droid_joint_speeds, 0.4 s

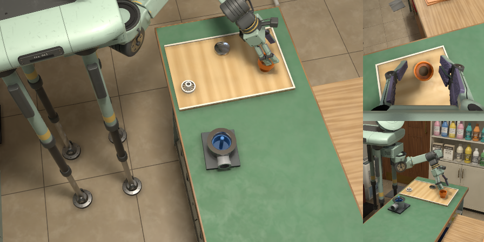R joints -41 99 65 124 100 89 -62, 686 -192 111, 53 -22 -82, -39 -92 0, 74. Torso joints 580. Camera 119 -1011 1423, 13 44 -89, 95 -31 -1

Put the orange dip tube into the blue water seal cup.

[0.16, 0.06, 0.06, -0.35, -0.38, 0.20, 0.16, 0.42, 0.000]
